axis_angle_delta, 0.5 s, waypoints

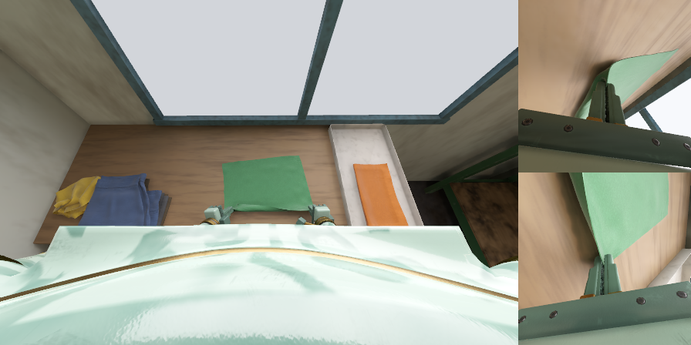R 293 -213 807, 67 7 -74, 74 1 67, 2. L 285 120 813, 64 -34 -69, 77 22 60, 2. Base. Head 0 64. Camera 79 0 1577, 44 0 -90, 0 -100 0

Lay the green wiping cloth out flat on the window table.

right position: -0.2 0.1 0.1; gripper: 0.0
left position: 0.0 0.1 0.4; rotation: -0.44 -0.14 -0.89 3.4; gripper: 0.0
base: 0.0 0.0 0.0
head: -0.1 0.3
